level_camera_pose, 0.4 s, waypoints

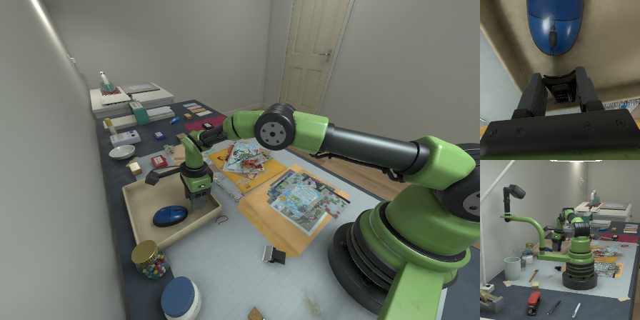R -133 373 309, -14 99 -10, -55 1 84, 41. Camera 421, 0 60 80, 100 0 0
R467593327486599490445501584041

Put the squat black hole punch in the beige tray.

R466599328485598490445500584056
